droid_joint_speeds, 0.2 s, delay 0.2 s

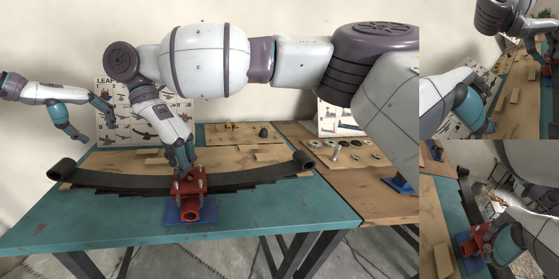R joints 143 13 -96 93 131 -114 -136, 598 55 122, 0 1 -100, -77 -63 -1, 21, tips 22 37 153, 33 79 154, 9 79 154. L joints -23 105 70 110 116 -46 -20, 718 298 170, 17 -20 -97, -63 73 -26, 57, tips 21 -19 153, 30 -97 155, 6 -96 155. Torso joints 271. Base. Head -4 31. Camera 270 -6 393, 85 -6 -52, -7 -100 0

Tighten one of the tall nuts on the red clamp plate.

[0.00, 0.01, 0.02, 0.02, 0.01, 0.00, -0.02, 0.81, 0.000, 0.000, 0.000, 0.000, 0.000, 0.000, 0.000, 0.000, 0.000, 0.01, -0.02, 0.00, 0.01, 0.00, -0.01, 0.00, 0.52, 0.000, 0.000, 0.000, 0.000, 0.000, 0.000, 0.000, 0.000, 0.000, -0.001, 0.000, 0.000, 0.00, 0.00, 0.00]
